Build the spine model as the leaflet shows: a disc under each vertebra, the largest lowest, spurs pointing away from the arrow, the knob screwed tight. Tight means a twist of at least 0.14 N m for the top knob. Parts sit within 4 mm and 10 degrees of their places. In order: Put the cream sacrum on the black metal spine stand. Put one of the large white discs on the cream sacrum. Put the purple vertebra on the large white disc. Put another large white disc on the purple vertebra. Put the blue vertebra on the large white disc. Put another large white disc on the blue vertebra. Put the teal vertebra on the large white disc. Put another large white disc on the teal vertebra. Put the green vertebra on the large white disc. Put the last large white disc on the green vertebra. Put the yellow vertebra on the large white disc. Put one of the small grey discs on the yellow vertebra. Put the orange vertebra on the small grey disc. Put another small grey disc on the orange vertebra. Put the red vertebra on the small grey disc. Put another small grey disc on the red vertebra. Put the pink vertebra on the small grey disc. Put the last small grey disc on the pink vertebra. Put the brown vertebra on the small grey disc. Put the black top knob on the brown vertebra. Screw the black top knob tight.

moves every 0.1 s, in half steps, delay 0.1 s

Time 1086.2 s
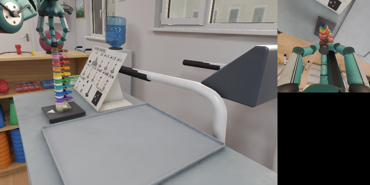C518 R420510443499600501544501410027t500478653i519511652m481511652e416490374

hold
Rt500504498i496497498m503498499
Rt500501500i499499500m501499500
Rt500499500i501500500m499500500
Rt500499500i501501500m499501500
Rt500498500i502501500m498501500
Rt500498500i502501500m498501500
Rt500496500i503502500m497502500
Rt500496500m498501500
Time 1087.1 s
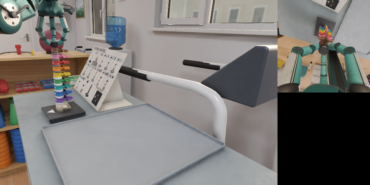C518 R420510443500600500540501408032t500476653i521512652m479512652e416490373

hold
Rm499501500
hold
Rt500500499
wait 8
R500500500500490500500
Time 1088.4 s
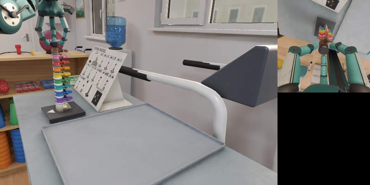C518 R420510443500600500540501408039t500472652i524514652m476514652e416490374

R500500500500472500500
R500500500500458500500
R500498500500452500500
R500498500500452500500
R500500500500452500500
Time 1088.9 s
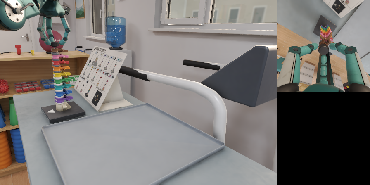C518 R420509443500600500566500425039t500472652i524514652m476514652e418488375

R500500500501462502500
hold
hold
hold
hold
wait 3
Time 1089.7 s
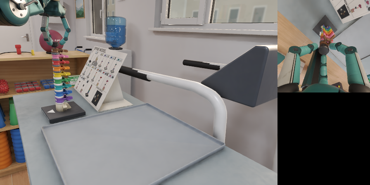C518 R420510443499600500580501440039t500472652i524514652m476514652e420485377

Rt500504500i496498500m503498500
hold
Rt500504500i496498500
Rt500504500i496498500m503498500
Rt500504500i496498500m503498500
Rt500504501i500500499m503498501
Rt500501500i498499499m501500500
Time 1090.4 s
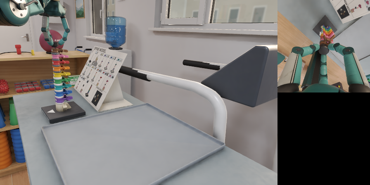C518 R420509443499600501580501440029t500478653i520511653m480511653e420485377

Rt500503498i494497497m504498498
hold
hold
Ri495497498
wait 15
R499500498500510500500
R499500498500528500500
R499500498500542500500
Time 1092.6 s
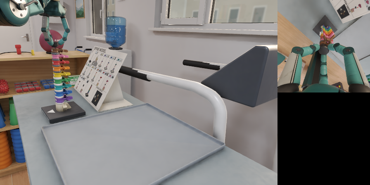C518 R420510443499600500578501438028t500478652i519511652m481511652e420486376

R499500498500548500500
R499498498500548500500
R499500498500546500500
R499500498500536500500t500504499i494497498
R499498498500518500500m504498499
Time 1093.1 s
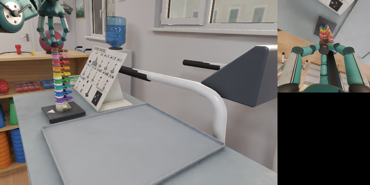C518 R420510443499600501547501412028t500478652i519511652m481511652e417490374

hold
hold
R500500500499500498500
hold
hold
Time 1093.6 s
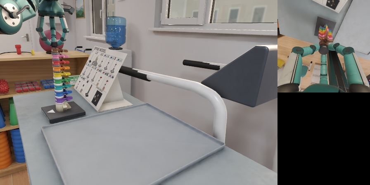C518 R420510443499600500540501408027t500478652i519511652m481511652e416490373

Rt500502499i497498499m502499499
Rt500499500i499500500m501500500
Ri501500500m499501500
Rt500498500i502501500m498501500
Rt500498500i502501500m498501500
Rt500497500i503501500m497502500
Rt500497500i503502500m497502500
hold
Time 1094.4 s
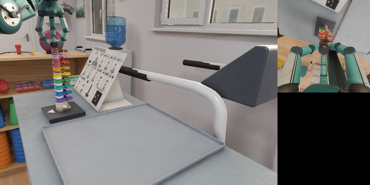C518 R420510443500600500540501408034t500474652i522513653m478513652e416490374

hold
Rt500499500
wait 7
R500500500500486500500
R500500500500462500500
R500500500500444500500
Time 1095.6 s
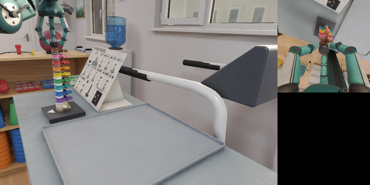C518 R420510443500600500546500411039t500472652i524514653m476514652e416490374

R502498499501450502500
R500498500501474502500
hold
hold
hold
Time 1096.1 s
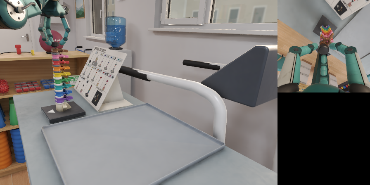C518 R420510443499600500569501428039t500472652i524514653m476514652e419487375

R502500499
hold
hold
hold
hold
Rt500503500i497498500m502499500
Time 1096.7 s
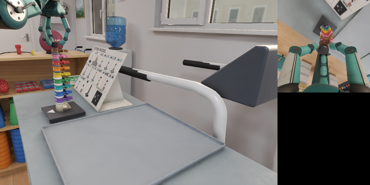C518 R420510443499600500569501427039t500472652i524514653m476514652e419487375

Rt500505500i495497500m504498500
Rt500505500
Rt500505500i495497500m504498500
Rt500505500i499499500m504498500
Rt500500499m504498500
Rt500502499i496498498m502499499
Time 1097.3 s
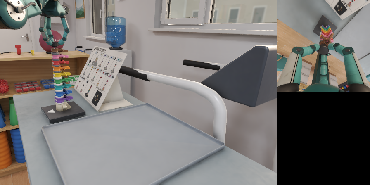C518 R420509443499600501569501427029t500478653i520511653m480511653e419487375

Rt500505498i493496497m505497497
Rt500505499m504498498
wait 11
Rm505497498
Rt500505498
hold
Ri493496497
hold
hold
R500500500500514500500
R500500500500538500500
R499500498500556500500
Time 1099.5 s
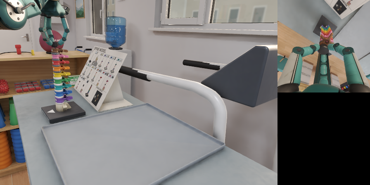C518 R420510443499600500563501422027t500478653i519511653m481511652e418488375

R499500498500550500500t500504498i495497498m504498498
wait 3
R500500500500500500500t500503499i496498499m503498499
Rt500501500i499499500m501499500
Rt500499500i501500500m499500500
Rt500499500i501501500m499501500
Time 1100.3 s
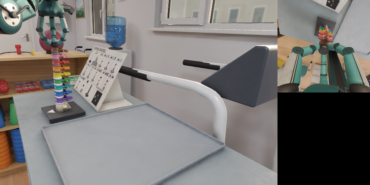C518 R420510443499600501540501408029t500477653i520511653m481511653e416490373

Rt500498500i502501500m498501500
Rt500497500i502501500m498501500
Rt500496500i503502500m497502500
Rm497502500
hold
hold
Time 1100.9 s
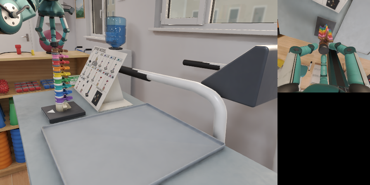C518 R420510443499600501540501408037t500472653i523513653m477513653e416490373

hold
Ri501500499
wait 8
R499500498500490500500
R499500498500472500500
R502500499500458500500
R503498501500452500500
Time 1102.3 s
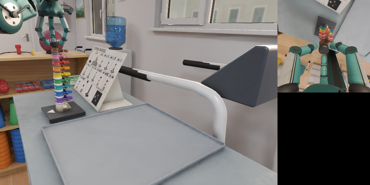C518 R420510442499600501548501412039t500472653i524514652m476514653e417490374

R501498502500452500500
R500500500500452500500
R498500501500462500500
hold
hold
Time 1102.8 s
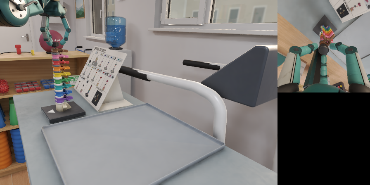C518 R420510443499600500580501439039t500472653i524514652m476514653e420485377

hold
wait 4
Rt500506500i496498500m505497500
hold
hold
Rt500506500i496498500m505497500
